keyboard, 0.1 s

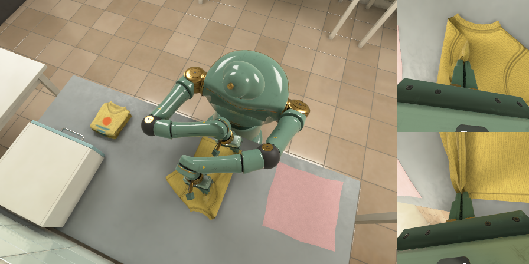R 157 1024 340, 42 90 -15, -83 44 35, 2. L 10 1003 146, 31 90 -30, -86 40 32, 3. Base. Camera 1060, -2 92 39, 100 2 0

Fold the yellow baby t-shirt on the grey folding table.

R> a1 f1 l1 x2 L> a3 f5 w1 l1 x3
